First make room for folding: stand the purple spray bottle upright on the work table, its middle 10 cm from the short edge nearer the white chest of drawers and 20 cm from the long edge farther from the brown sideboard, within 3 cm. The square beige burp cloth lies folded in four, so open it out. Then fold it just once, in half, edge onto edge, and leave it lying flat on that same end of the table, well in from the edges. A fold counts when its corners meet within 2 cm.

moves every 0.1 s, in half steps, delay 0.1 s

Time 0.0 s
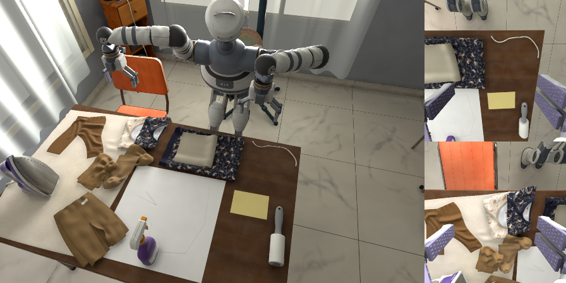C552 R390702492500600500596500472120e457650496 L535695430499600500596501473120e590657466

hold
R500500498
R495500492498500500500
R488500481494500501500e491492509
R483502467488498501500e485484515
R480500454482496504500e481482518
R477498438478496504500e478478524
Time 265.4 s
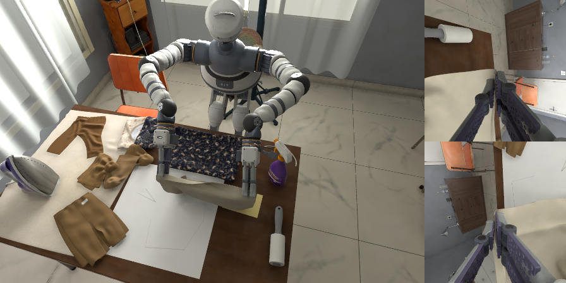C552 R445709376491555417523582552002e425677487 L521709354491555417477418448002e573677450

R494526478 L494526478496500500500
R495514486498500500500 L497512488
L498504496
R500500502
hold
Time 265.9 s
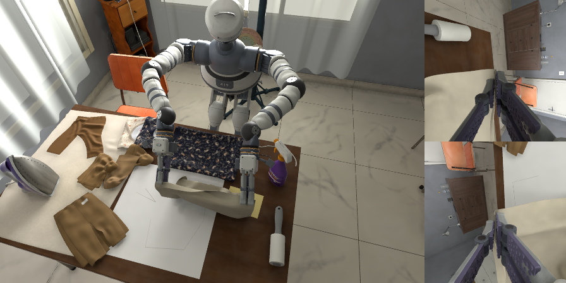C552 R444714372491553416523583551002e428682484 L519713350491553416477417450002e570680448

hold
hold
hold
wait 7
R503484512 L503480514
R506466526 L506460526502500500500
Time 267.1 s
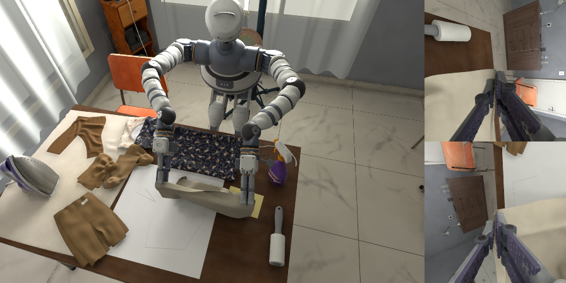C552 R444714372491554416523583551002e428682484 L519713350491553416477417450002e570680448

R507454534502500500500 L509450533
R509456533504500500500e483476515 L509450535504500500500
R509458533504500500500e485476517 L509452533e523478512
R509456533504500500500 L509450533504500500500
R507454536 L509450535
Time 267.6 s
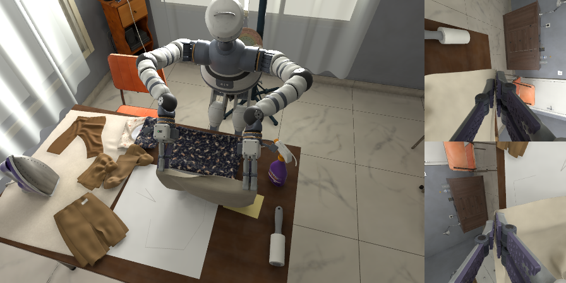C552 R446703380491554417523583551002e423674489 L522701358491554417477417449002e576673452

R509448535 L509446535
R509454535504500500500 L509452537504500500500
R509454535 L509452537
R509452537 L511450537
R509452539502500500500e492478521 L509452539
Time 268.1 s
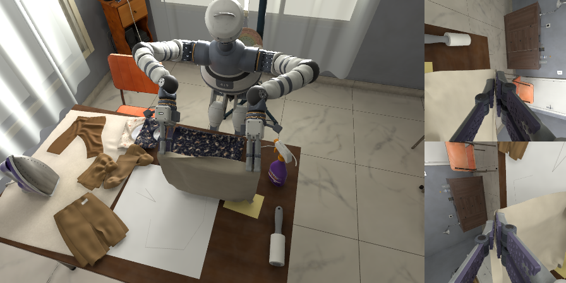C552 R449690390491556418523582553002e420665495 L524687368491556418477418447002e581666457

R512454541504500500500 L510456541504500500500
R512458543 L512458543e515482517
R512460547504500500500 L512460547506500499500e515484517
R512464549506500497500 L512462549e516482519
R512468551508500499500 L512468551506498497500e516484519
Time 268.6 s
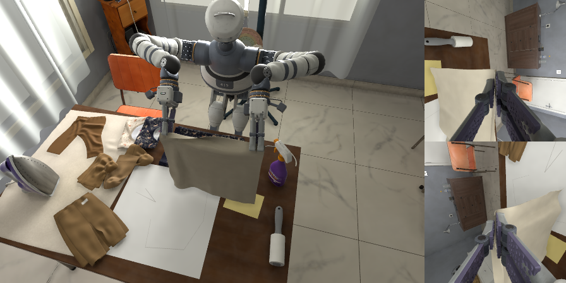C552 R452679401491557418523581554002e418659502 L527675379491558419477419445002e586660462

R515472553508500499500 L513474555508498497500e517492515
R517476557508500499500 L515478557508500499500e521500510
R517484557 L517484557506500499500e521506506
R515488555506500499500 L517490555506500499500e520510504
R515494553508500499500e491496515 L514494551508500499500e516512501
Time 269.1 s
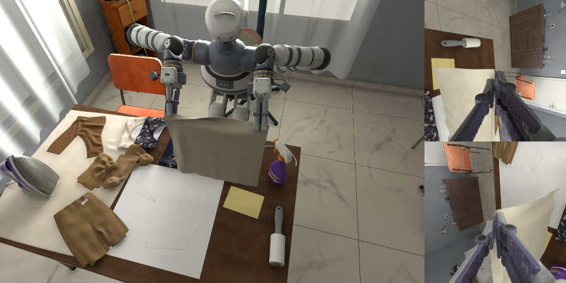C552 R455672416492561421523578558002e416653509 L531668394491561421477422442002e592659466

R512498541e491504507 L511498539e510510499
R508500525504500500500e494504501 L508500525e506506499
R503500514e498504498 L503500514e502502500
L501500506
R500502500
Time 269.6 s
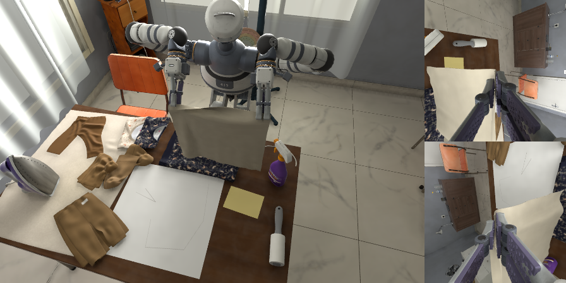C552 R458670425492564423524576561002e414653512 L534667403491563423476424440002e596661466

hold
hold
hold
hold
hold
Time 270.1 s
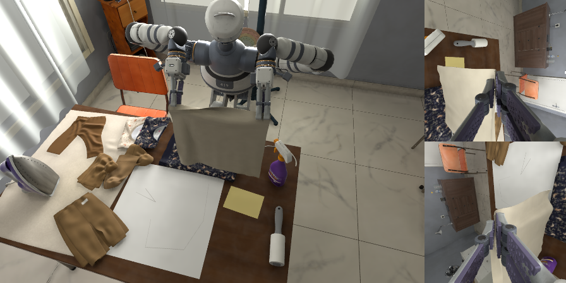C552 R458671425492564424524576561002e414654512 L534667403491564423476424439002e595661466

hold
hold
hold
hold
hold
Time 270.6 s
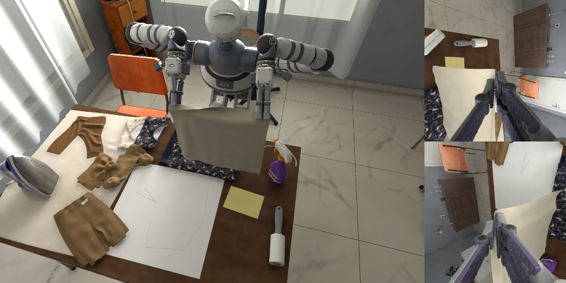C552 R458671425492564424524576561002e414654512 L534667403491564423476424439002e595661466

hold
hold
hold
hold
hold
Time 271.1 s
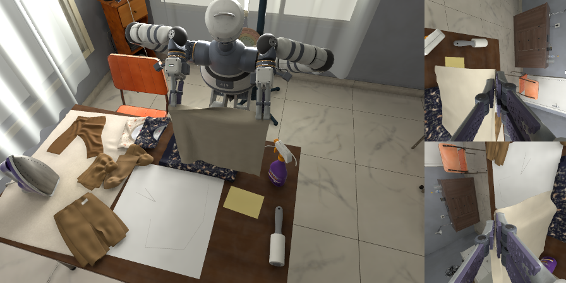C552 R458671425492564424524576561002e414654512 L534667403491564423476424439002e595661466

hold
hold
hold
hold
hold
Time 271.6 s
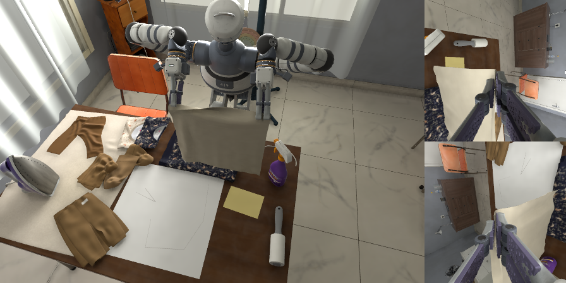C552 R458671425492564424524576561002e414654512 L534667403491564423476424439002e595661466

hold
hold
hold
hold
hold
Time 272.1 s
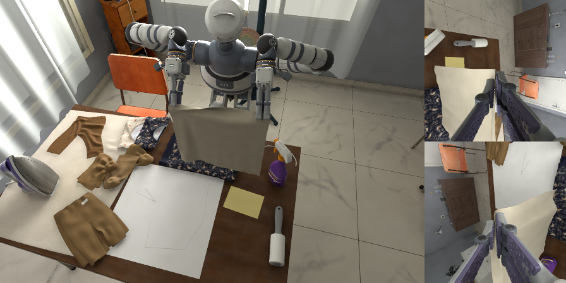C552 R458671425492564424524576561002e414654512 L534667403491564423476424439002e595661466

hold
hold
hold
hold
hold
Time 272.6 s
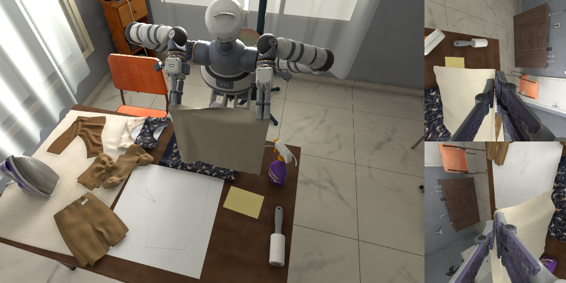C552 R458671425492564424524576561002e414654512 L534667403491564423476424439002e595661466

hold
hold
hold
hold
hold
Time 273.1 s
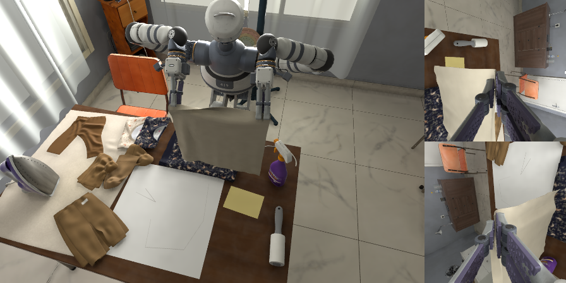C552 R458671425492564424524576561002e414654512 L534667403491564423476424439002e595661466

hold
hold
hold
hold
hold
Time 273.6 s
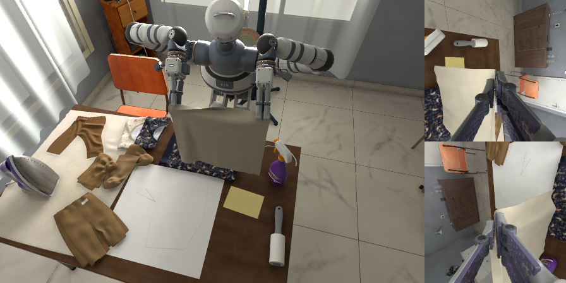C552 R458671425492564424524576561002e414654512 L534667403491564423476424439002e595661466

hold
R500518496 L497516494
R497536488498500500500 L497532488500500498500
R494542478 L494538480498500498500
R492538473496500498500 L492536473
R491532467 L491532467496500500500
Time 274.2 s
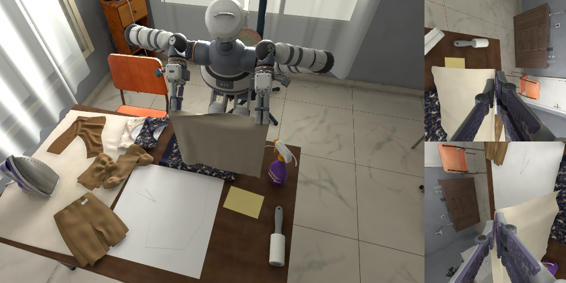C552 R457677423491563423524576560002e413656510 L533673401492563423476424440002e596663465

R489528463496500500500 L489528463
R488526459496500500500 L486526459494502501500e490518483
R488524459494500501500e500522478 L486526459e488520481
R488524459 L488524459494500501500
R486522459494500501500 L488522457
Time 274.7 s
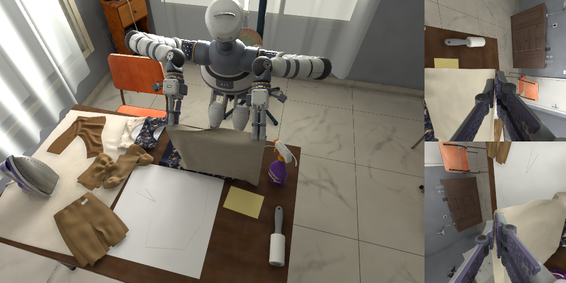C552 R455684412492561421524578557002e413660506 L530681391492561421476422442002e593667461

R488520459 L488522459496500500500
R488522457496500500500 L486522459496500500500
R486522457496500500500 L488522459
R486522457496500500500 L486524457496502500500
R488522459e508524477 L486522459
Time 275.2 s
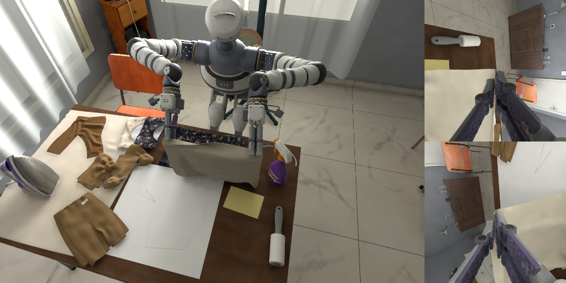C552 R451691401491558419524580555002e415665500 L527687379492559420476421444002e588670457

R488522459496500500500 L488522459496500500500
R486524459 L488524459e477518484
R486524459 L486526459e479522486
R488524459496500500500 L486524459496500502500e479522486
R488524459494500503500 L488524459494502503500
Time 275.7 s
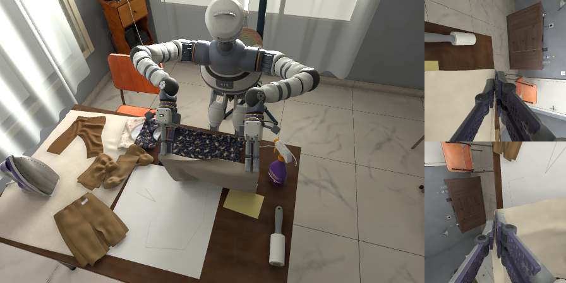C552 R448697390491557418524581554002e418671494 L523694368492557419476420446002e582674453

R489526461494500503500 L489526461494502501500
R489526461494500501500 L489528461494500501500
R487526461494500501500 L489526461494500501500
R487528461494500501500 L489528463494500501500
R489530463494500501500 L489530463492500501500
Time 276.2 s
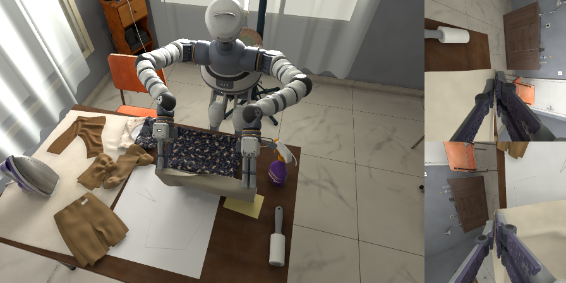C552 R445705379491554416523583551002e422677489 L520701357491554416477417449002e575679450

R489530465492500501500 L489530465492500501500
R491530465492500501500 L489532465492500501500
R489532465492500501500 L489532467492500501500
R491532469492500501500 L489532471492500501500
R492526475492500501500 L494526474492500501500
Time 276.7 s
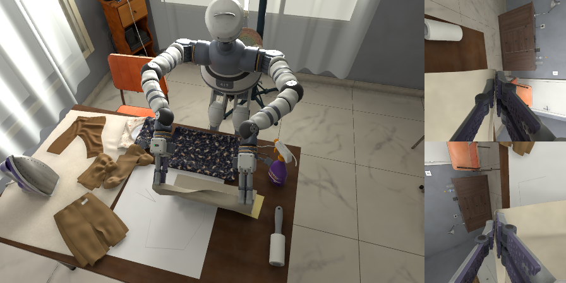C552 R442713369491549413523586546002e428684484 L517710347491549413477414454002e567684447

R495512486 L497514486
hold
hold
R502500500
hold
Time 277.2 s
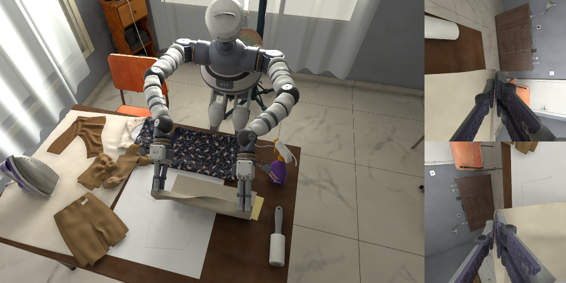C552 R441717366491546412522587543002e430688482 L516713344491546412478413457002e565687447

hold
hold
hold
hold
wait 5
R497520490494502503500e502522496 L497518490498500500500e492520499
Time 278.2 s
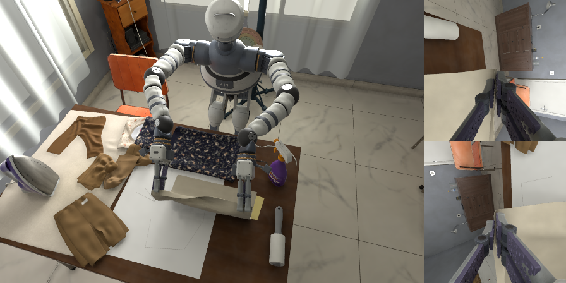C552 R441717366491546412522587543002e430688482 L516713344491546412478413457002e565687447

R497540484490502503500 L494538482496502500500
R499556488490500501500 L495554488
R502552504 L502552504500498498500
R508540525506500499500 L509540529509496493500
R512528541518500498500 L514526545519496490500
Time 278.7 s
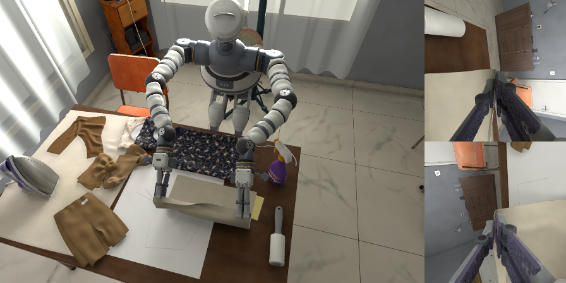C552 R441728365490541409522590538002e430695481 L516724343492546411477413457002e563693446

R515520553522500498500 L517520555523496492500
R517518555520500498500e469482517 L517518557521496492500e530488503
R515518553516500499500e471490516 L517520557519496492500e530494503
R514522549514500497500 L517524553517496492500
R514524547512500497500 L514526551515498493500
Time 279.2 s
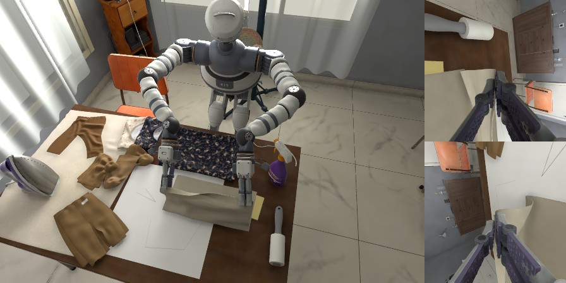C552 R445733378490554416523583551002e421691485 L520729358498560420473423442002e572690447

R514532547512500499500 L514532551515498493500
R514532543510500499500 L514536547514496495500
R512536541510500499500 L514540543512496495500
R511542539510498499500 L512546541512498495500
R511544535510500499500 L511548537512498495500e510516499
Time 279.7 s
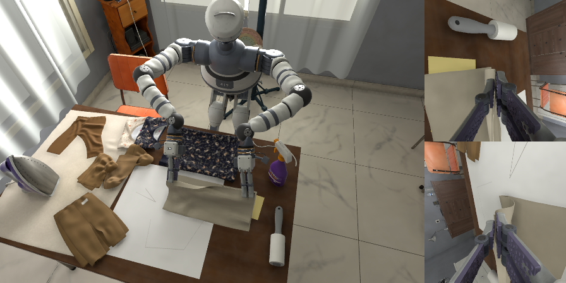C552 R448742390491561421524578558002e416690489 L524739370503568427471431434002e578689448

R509544529508500499500 L511550533512498495500e508520499
R508544525508500499500 L509552529510498495500e506520499
R508538519506500499500 L506544522506500497500
R505536516506500499500 L505542516506500499500
R503518508 L503522508
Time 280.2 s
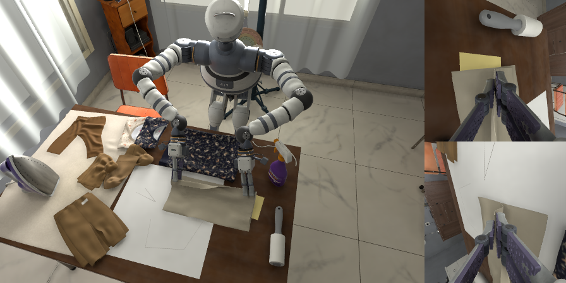C552 R451753397491566425524574562002e415694489 L526752378506573432469437429002e580694448

hold
hold
hold
hold
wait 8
R501504508502500500500e496506502 L503504506506498497500
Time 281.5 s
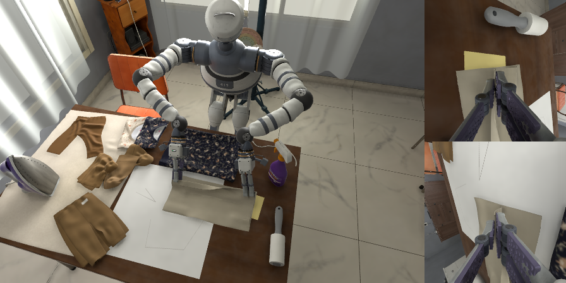C552 R451754397492566426524574563002e415694489 L526753379506574433469438428002e580694448

R503508514504500500500e492508505 L505508512512496495500
R503508516506500499500e496500502 L505510516514498495500
R503508516 L505512514512498497500
R505508516504500500500 L505510512512498497500
R503514516506500499500 L505514512512498497500
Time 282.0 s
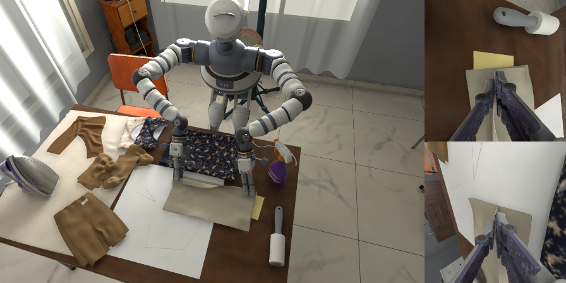C552 R452756401492569428524572565002e413695490 L527755381509579440469445423002e579694448

R503514514 L505514510510498497500
R505512510504500502500 L503514510510498497500
R503508506 L503510506
hold
L500500500
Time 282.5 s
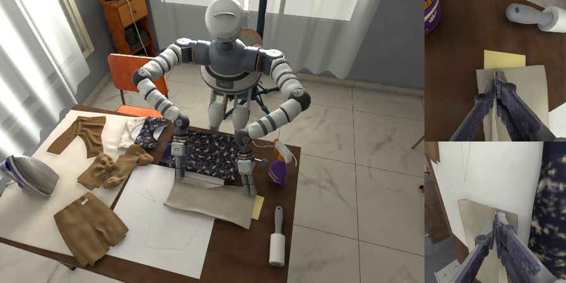C552 R452759404491571430524570568002e413695490 L528759384512584447469452418002e578695447

hold
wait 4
R497500492498500500500 L499500494498500502500
R496498482 L497500488496500502500
R496498478498500500500 L495500484496500500500
R494498480496500500500 L495498486496502500500
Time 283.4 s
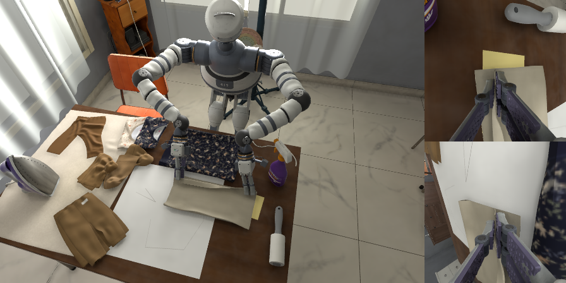C552 R452759402491571430524570567002e414695489 L528759382511583446470451418002e577695447

L497498492496502500500
R500500496
hold
hold
hold
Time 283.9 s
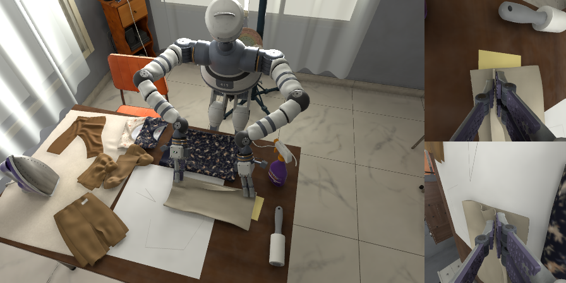C552 R451758399491569428524571566002e415696489 L527758381511582444469449420002e577695447

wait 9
R501502508 L502502504502498500500
R503502514 L503502508504498500500
R506502518500502500500 L503502510506500499500
R505502516 L503500508506500499500
R501500510 L502500504
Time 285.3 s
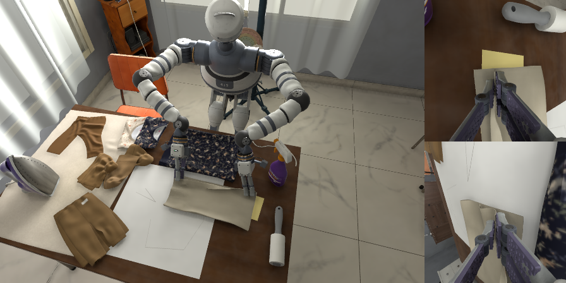C552 R452759402491569428524571566002e414696489 L527759382511583446469451418002e577695447

R500500502502500500500 L502500502
hold
R500500500
hold
hold
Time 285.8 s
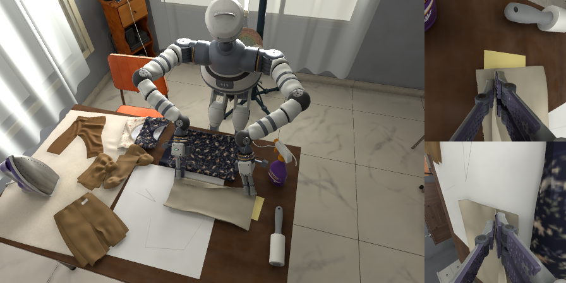C552 R452759403491570429524571566002e414695490 L528759383511584447469452418002e577694447

hold
R497494494500500500518 L498496498500500500518
R497488490500498500500 L497490494
R497490492
hold
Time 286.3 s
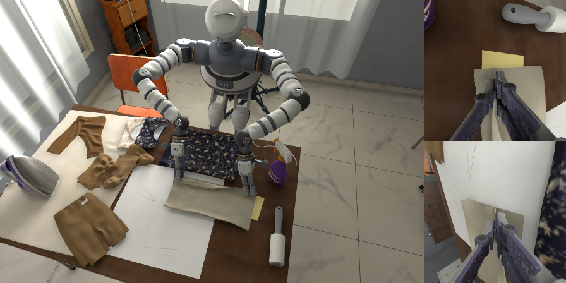C552 R452757402491570429524571566004e414695490 L527757382511584447470452418002e577694447

hold
hold
L500498500
hold
hold
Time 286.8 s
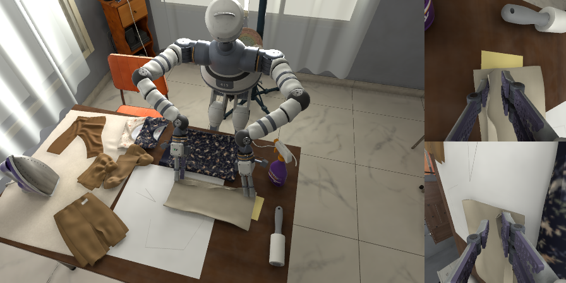C552 R452757401491570429524571566020e414694490 L527757382511584447470452418020e577694447

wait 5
R505494514502500500500e494500504 L501496512504500500500
R511488529504500500500e489492509 L502488524508500501500e512498503
R512476541508500499500e489478511 L499478530510500503500
R510468543514502499500e491470511 L497472532514500503500
R505460538518502498500 L490460529518500502500
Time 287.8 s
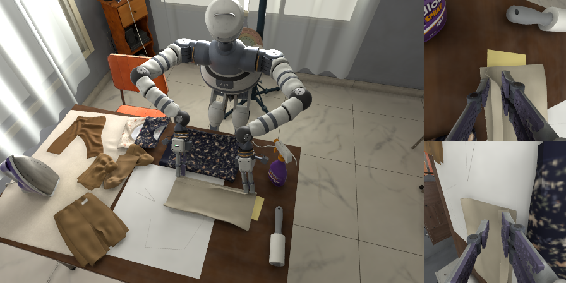C552 R453754407491572431524569568020e412692491 L527755386510586451470456416020e579693448

R503456534520500498500 L486456529520500502500
R498452524520500498500 L482452524516500505500
R494452519520500496500 L478452522512500505500
R489450513520500496500 L474450520512500503500
R489450513520500498500 L473450518512500503500
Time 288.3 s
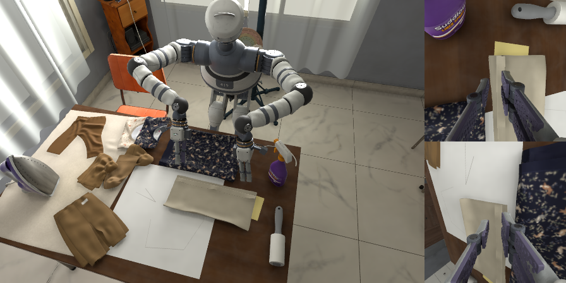C552 R453743415493582444526556579020e411682495 L524743393507593464471467410020e578686448

R491452513520500498500 L475450518512500503500e478484500
R491452511520500496500e508486497 L478452520510500503500
R491454511518500496500 L475456518510500503500
R491464511516500499500 L479462516510500503500
R496478504 L489478509
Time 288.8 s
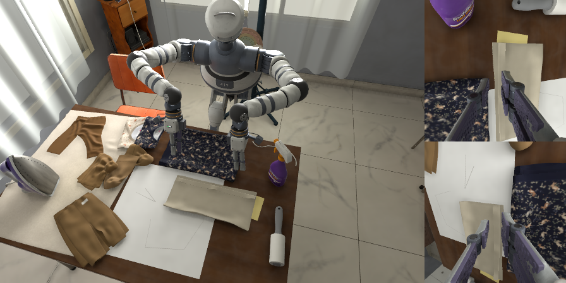C552 R450730419495591459527541587020e412677496 L517730398504596473472475407020e572681449

R500492500
hold
hold
R500518480502500500500 L508518475500500496500
R500536456504500502500 L516538450497500492500
